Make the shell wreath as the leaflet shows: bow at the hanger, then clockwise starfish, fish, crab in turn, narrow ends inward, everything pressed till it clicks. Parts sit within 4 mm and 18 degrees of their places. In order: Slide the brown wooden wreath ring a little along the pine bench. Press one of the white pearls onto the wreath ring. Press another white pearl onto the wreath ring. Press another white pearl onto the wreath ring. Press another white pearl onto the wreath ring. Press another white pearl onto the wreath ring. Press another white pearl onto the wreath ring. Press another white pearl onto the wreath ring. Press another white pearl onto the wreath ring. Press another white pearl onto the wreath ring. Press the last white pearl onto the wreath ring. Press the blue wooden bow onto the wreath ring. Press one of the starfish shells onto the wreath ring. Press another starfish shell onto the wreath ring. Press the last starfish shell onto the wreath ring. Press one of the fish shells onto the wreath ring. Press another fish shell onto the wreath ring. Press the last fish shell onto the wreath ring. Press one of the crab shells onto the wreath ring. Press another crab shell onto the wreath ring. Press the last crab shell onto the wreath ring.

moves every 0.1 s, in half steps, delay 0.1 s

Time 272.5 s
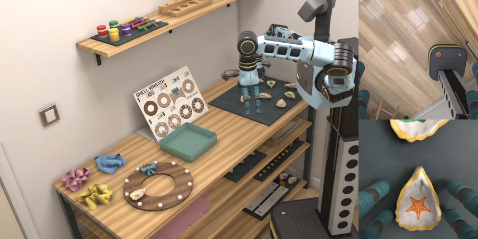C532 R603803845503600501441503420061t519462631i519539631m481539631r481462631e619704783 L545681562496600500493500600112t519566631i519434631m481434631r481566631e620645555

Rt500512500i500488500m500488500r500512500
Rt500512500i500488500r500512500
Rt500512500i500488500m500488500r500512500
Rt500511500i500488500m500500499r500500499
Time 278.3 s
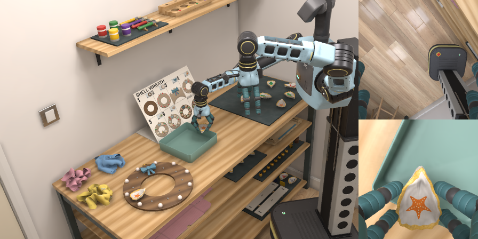C532 R507786688502600499402502521032t519477631i519524630m481532631r481468631e570729730 L545681561496600500493500600112t519566631i519434631m481434631r481566631e620645555

hold
R503500502 B505504500
B513511500
B522519500
B530526500
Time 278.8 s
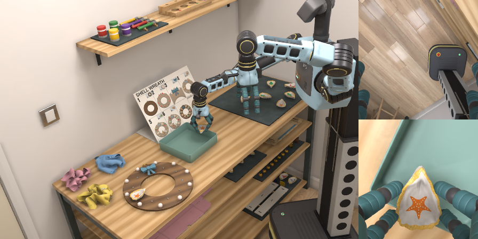C532 R503786685502600498402502521032t519477631i519524630m481532631r481468631e566729725 L542680558495600500493500600112t519566631i519434631m481434631r481566631e615645551

B537533500
Ri500497500 B543538499
B548541499
B551544500
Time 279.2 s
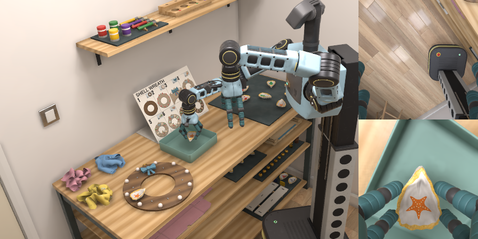C532 R489786670502600499402502521032t519477631i519525630m481532631r481468631e554729713 L527681543496600500494500600112t519566631i519434631m481434631r481566631e604645539

B551545500
Ri500496499 B550544500
B548541500
B544537500
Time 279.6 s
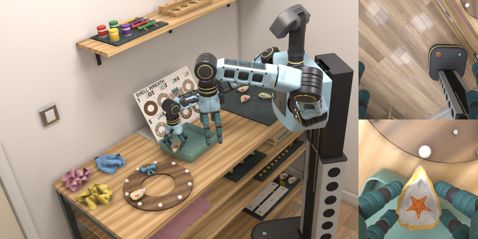C532 R467786647502600499402502521032t519477631i519524630m481532631r481468631e530730689 L505682520496600500494500600112t519566631i519434631m481434631r481566631e580645514

B537532499
B530526499
B522519500
B513512500
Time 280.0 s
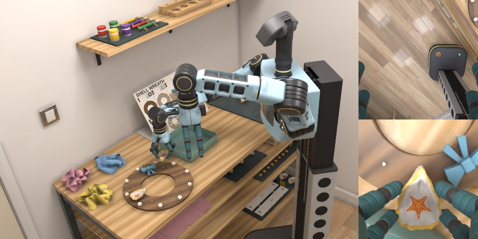C532 R455786635502600499402503522032t519477631i519524630m481532631r481468631e518730677 L493681508496600500494500600112t519566631i519434631m481434631r481566631e568645502

hold
hold
hold
hold
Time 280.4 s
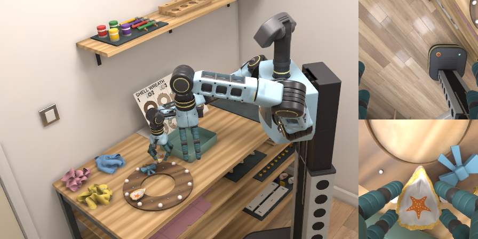C532 R454786634502600499402502522032t519477631i519524630m481532631r481468631e517730676 L493681507496600500494500600112t519566631i519434631m481434631r481566631e567645501

hold
hold
hold
hold
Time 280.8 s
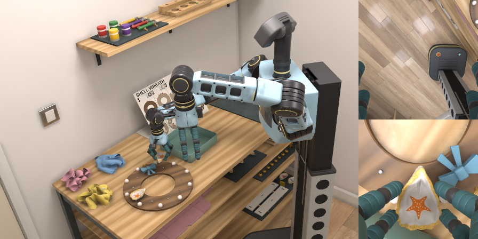C532 R454786633502600499402503522032t519477631i519524630m481532631r481468631e517730675 L492681507496600500494500600112t519566631i519434631m481434631r481566631e566645501

hold
hold
hold
hold
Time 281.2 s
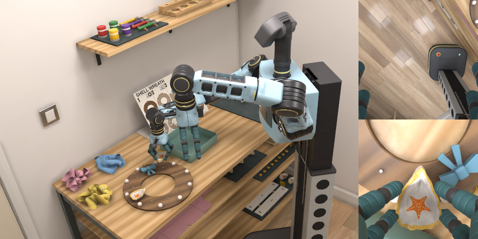C532 R454786634502600499402502522032t519477631i519524630m481532631r481468631e517730675 L492681507496600500494500600112t519566631i519434631m481434631r481566631e567645501

R500516503
R498532506
R499546507497500500500
R501548506
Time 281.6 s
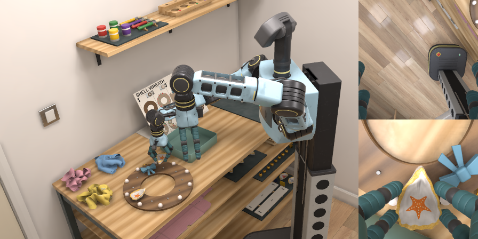C532 R454789634502600499402503521032t519477631i519524630m481532631r481468631e517730675 L492681507496600500494500600112t519566631i519434631m481434631r481566631e567645501

R503536502
R503524502
hold
hold
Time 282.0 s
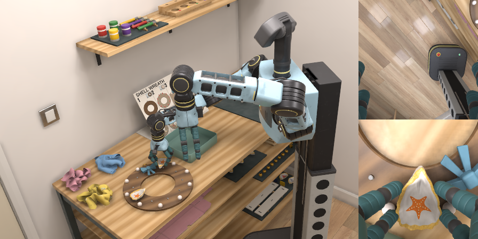C532 R453795634502600498402503522032t519477631i519524630m481532631r481468631e518732673 L492681507496600500494500600112t519566631i519434631m481434631r481566631e567645501

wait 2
R502500501t499506498i501491498m501483496r501518496
R503504502t499511496i500483495m500475493r500525493
R503508502t500511496i501482494m500474492r500526492
R503512502t500508497i500486496m500477494r500522494
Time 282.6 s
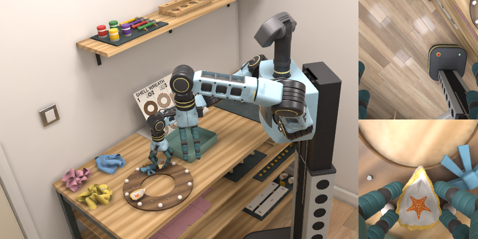C532 R453796635502600498402503522030t518478630i519523630m481531631r481469631e518732673 L492681507496600500494500600112t519566631i519434631m481434631r481566631e567645501

R503514502t500505498i500490497m500481495r500518495
R503514502t500505499
R503514502
R504514501
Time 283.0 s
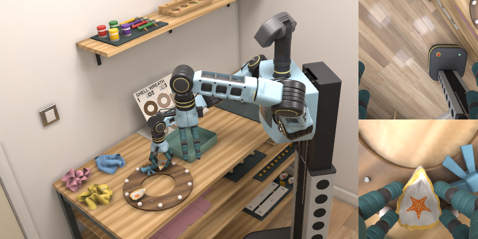C532 R454799635502600498402503522030t519477630i519523630m481531631r481469631e519733673 L492681507496600500494500600112t519566631i519434631m481434631r481566631e567645501

R503512500
R502510501
R502508501
R502508501t499507498i500489497m500481495r500520495
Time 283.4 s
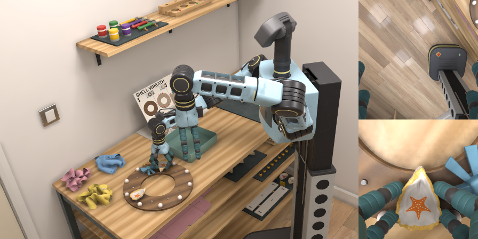C532 R454801635502600498402503522030t519477630i519523630m481531631r481469631e519733672 L492681507496600500494500600112t519566631i519434631m481434631r481566631e567645501

R503508500i500490498m500482496r500519496
R503508500i500489497m500481495r500520495
R503508500t500509497i500487496m500478494r500523494
R502498501t500511497i500483495m500474493r500526493
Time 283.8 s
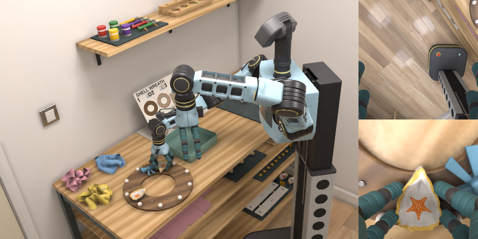C532 R453801635502600498402502522030t518477630i519523630m481531631r481469631e519733671 L492681507496600500494500600112t519566631i519434631m481434631r481566631e566645501

hold
Rt500510497m500475493
Rr500525493
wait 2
Rt500506498i500490497m500485497r500516497
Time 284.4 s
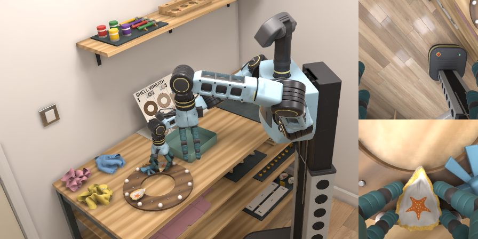C532 R453801635502600498402503522031t519477630i519524630m481532631r481468631e519733671 L492681507496600500494500600112t519566631i519434631m481434631r481566631e566645501

Rt500501500i500498500m500497500r500503500
R502496501t500498500i500502500m500502500r500498500
R502494501t500496500i500504500m500504500r500496500
R502488501t500490500i500510500m500508500r500493500
R502478501t500489501i500511500m500508500r500492500
R502460501t500492501m500503500r500496500
R500446503m500498500r500502500
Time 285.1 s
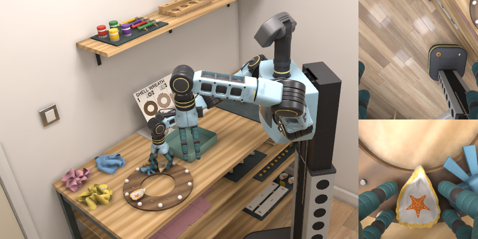C532 R453799635502600498402503522050t519467631i519533631m481539631r481461631e519733673 L492681507496600500494500600112t519566631i519434631m481434631r481566631e567645501

R500454503i500502500
R502474501
hold
hold
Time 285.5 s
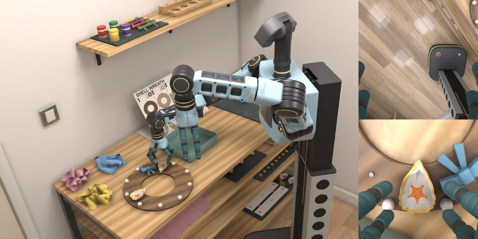C532 R453793635502600498402502522055t519465631i519536631m481536631r481464631e518731674 L492681507496600500494500600112t519566631i519434631m481434631r481566631e567645501

hold
hold
Re503510487
Re509522476
Re513530467
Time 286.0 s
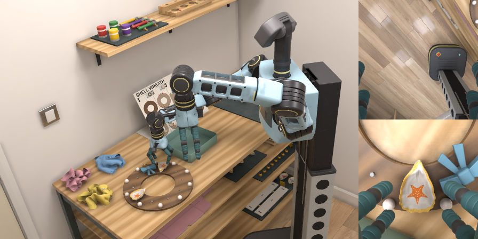C532 R453792635502600498402503522055t519465631i519536631m481536631r481464631e519733673 L492681507496600500494500600112t519566631i519434631m481434631r481566631e567645501

Re516532464
Re514528463
hold
hold
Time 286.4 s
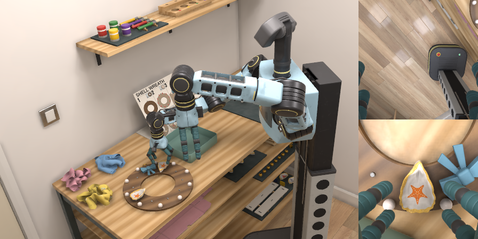C532 R453792635502600497402503522055t519465631i519536631m481536631r481464631e521738668 L492681507496600500494500600112t519566631i519434631m481434631r481566631e567645501

hold
hold
R508478512500508500500
R517460526500516500500
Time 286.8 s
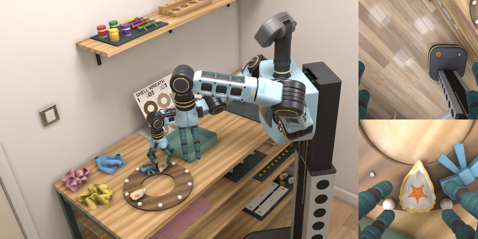C532 R453792635502600498402503522055t519465631i519536631m481536631r481464631e522738667 L492681507496600500494500600112t519566631i519434631m481434631r481566631e567645501

R532452553500524500500
R548460578500530500500
R563476601500532500500
R573488614501532498500
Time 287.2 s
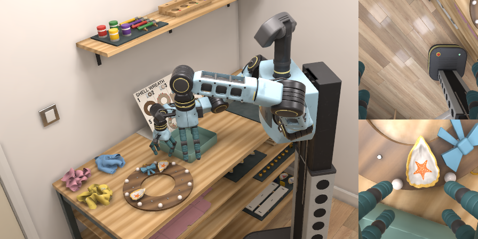C532 R459785646501600497407502537055t519465631i519536631m481536631r481464631e528742678 L492681507496600500494500600112t519566631i519434631m481434631r481566631e567645501

R578496620501532498500
R580498622501530498500
R584500620501530498500
R587500615501528498500e587492590
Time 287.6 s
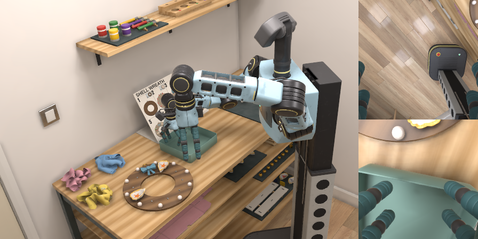C532 R470784663500600497414502552055t519465631i519536631m481536631r481464631e538746689 L492681507496600500494500600112t519566631i519434631m481434631r481566631e566645501

R590500612500526497500e590472602
R594498610500524497500e595454603
R595500609500522497500e600452589
R598500605500520497500e605454570
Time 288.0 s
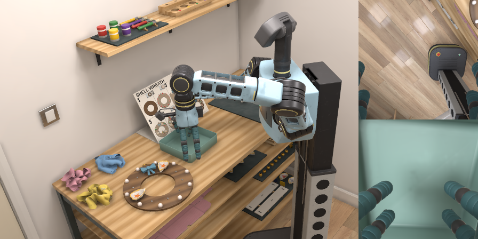C532 R487784684500600497424502565055t519465631i519536631m481536631r481464631e559741710 L492681507496600500494500600112t519566631i519434631m481434631r481566631e566645501

R602498604501516498500e611460553
R606496602501514498500e615468535
R608498598501512498500
R611502595501510498500
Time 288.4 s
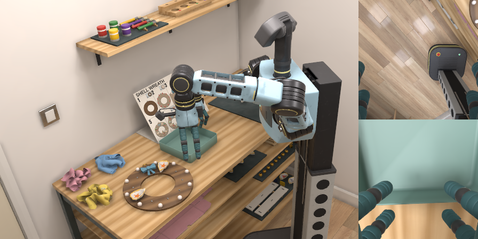C532 R503784701499600496430502572055t519465631i519536631m481536631r481464631e579736717 L492681507496600500494500600112t519566631i519434631m481434631r481566631e566645501

R610504593502508497500
R613504589
R615502583
R619500582502500497500e596496456
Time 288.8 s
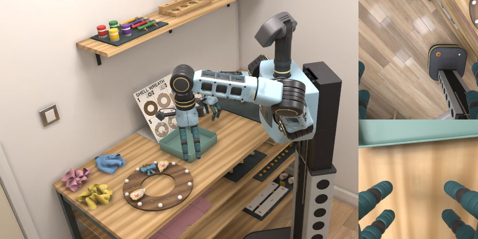C532 R522785716499600496433502574055t519465631i519536631m481536631r481464631e598735713 L492681507496600500494500600112t519566631i519434631m481434631r481566631e566645501

R623498577502496497500e590494451
R624498575502494497500e584486452
R624500572501490498500e578482452
R625500571501488498500e565494447
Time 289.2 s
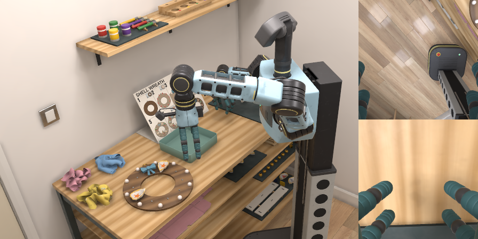C532 R542784729500600497430502572055t519465631i519536631m481536631r481464631e613733704 L492681507496600500494500600112t519566631i519434631m481434631r481566631e566645501

R626500569501486498500e554504441
R629502566501484498500e541514438
R634502563501482498500e538508443
R636502560502480497500e531506448
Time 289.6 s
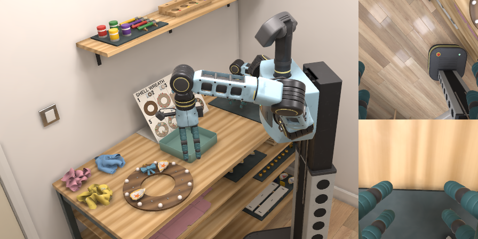C532 R560784740500600497425502566055t519465631i519536631m481536631r481464631e619734697 L492681507496600500494500600112t519566631i519434631m481434631r481566631e566645501

R637502555502478497500e528500458
R637502552502476497500e521502463
R635502548501474498500e518498471
R635500546501472498500e511500476
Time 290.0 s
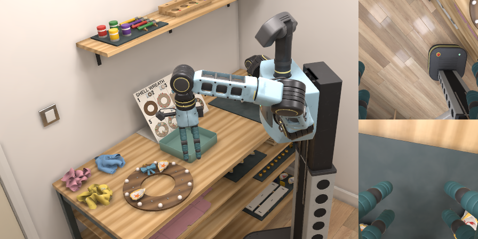C532 R586785751501600497416502554055t519465631i519536631m481536631r481464631e625734688 L492681507496600500494500600112t519566631i519434631m481434631r481566631e566645501

R637502542501470498500e511496483
R640506539501470498500e506498489
R636514534501468498500e504498495
R626520528501468498500e500500500
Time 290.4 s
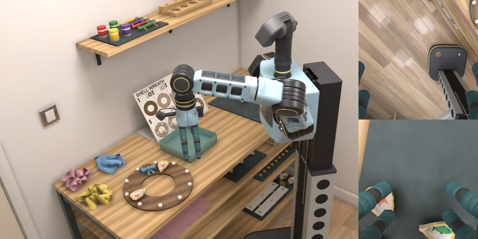C532 R606785757501600498409502540055t519465631i519536631m481536631r481464631e626734686 L492681507496600500494500600112t519566631i519434631m481434631r481566631e566645501

R602532519501472498500e494508501
R575538511502476497500e493510502
R545532505
hold
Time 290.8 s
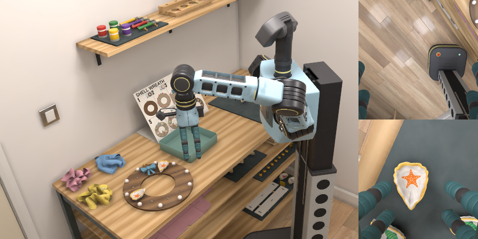C532 R624791761501600498403502524055t519465631i519536631m481536631r481464631e625735686 L492681507496600500494500600112t519566631i519434631m481434631r481566631e566645501

hold
hold
hold
hold
hold
